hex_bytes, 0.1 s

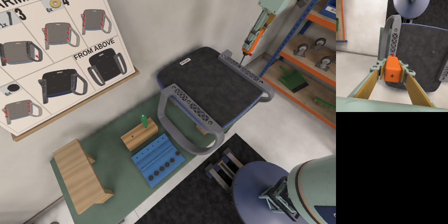R 380 460 638, -5 100 7, -77 1 -63, 41. Base. Camera 841, -1 87 50, 100 1 0

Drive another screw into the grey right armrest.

7FF8007E77FC7FD7CCE21800800800
